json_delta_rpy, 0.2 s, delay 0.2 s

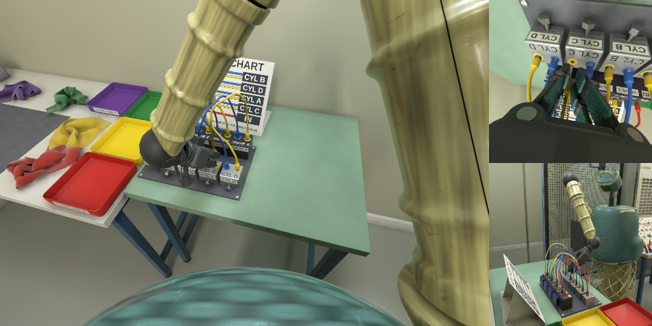R 592 115 935, 57 -29 -77, 45 89 0, 13. Camera 128 1 1450, 65 1 -76, 2 -100 0

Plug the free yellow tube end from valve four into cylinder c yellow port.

{"arm": {"position": {"x": -0.7, "y": 0.2, "z": -2.6}, "grip": 0.00}}
